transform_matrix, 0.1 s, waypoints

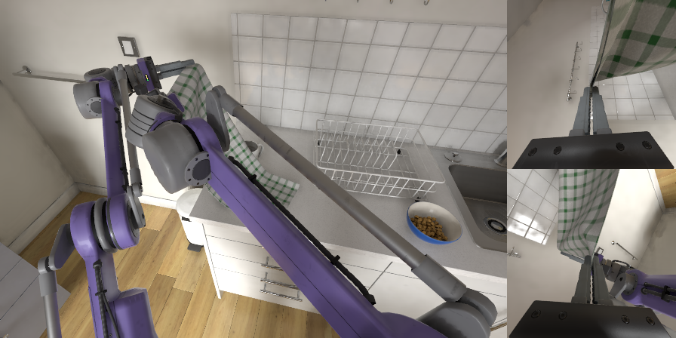R 519 343 413, 84 43 -34, -53 77 -36, 3. L 706 359 433, 61 -79 6, 0 -7 -100, 3. Camera 37 18 707, 71 16 -69, 22 -98 0
right matrix: -0.108 -0.535 0.838 0.519 -0.480 0.766 0.427 0.343 -0.871 -0.356 -0.340 0.413; gripper: 0.003
left matrix: -0.790 0.001 0.614 0.706 -0.612 -0.071 -0.788 0.359 0.043 -0.997 0.057 0.433; gripper: 0.003

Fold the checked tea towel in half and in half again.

right matrix: -0.111 -0.536 0.837 0.517 -0.479 0.766 0.428 0.331 -0.871 -0.354 -0.342 0.427; gripper: 0.000
left matrix: -0.789 0.001 0.615 0.705 -0.614 -0.067 -0.787 0.349 0.040 -0.998 0.054 0.434; gripper: 0.005
